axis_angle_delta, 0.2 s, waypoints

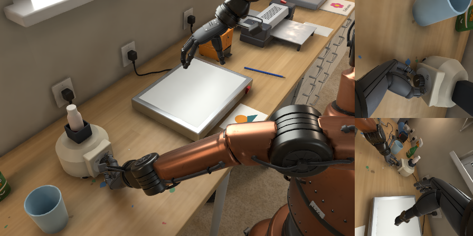R 425 -268 256, 0 0 -100, 100 0 0, 81, tips 13 -10 103, 18 89 104, 3 89 105, -11 90 102. L 706 -137 46, 44 -89 -12, -24 -24 94, 24, tips 13 -15 105, 13 -65 105, 5 -37 63, -8 -34 56. Camera 586 385 682, -10 -72 -68, -99 14 0

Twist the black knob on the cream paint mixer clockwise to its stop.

right position: 0.0 0.0 0.0
left position: 0.0 0.0 0.0; gripper: 1.7; thumb: 0.0 -0.4 0.0; index: 0.0 0.5 0.0; middle: 0.0 0.0 0.0; ring: 0.1 0.0 -0.1
